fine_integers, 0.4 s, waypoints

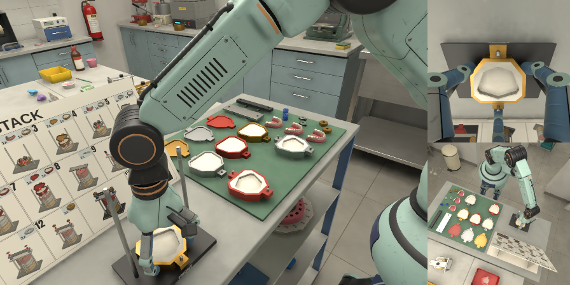R 361 424 33, 1 0 -100, 50 86 0, 93, tips 0 -49 146, 41 23 146, -58 33 147. Base. Camera 49 588 476, 59 -61 -53, -74 -67 -5
36131,42375,3304,8179,30251,24,9264,0,-4902,14626,4132,2320,14622,-5805,3256,14711,0,0,0

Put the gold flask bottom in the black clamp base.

36129,42283,2959,8180,30252,8,7781,0,-3988,14520,2638,1729,14418,-4201,2469,14811,-16,-1,-2
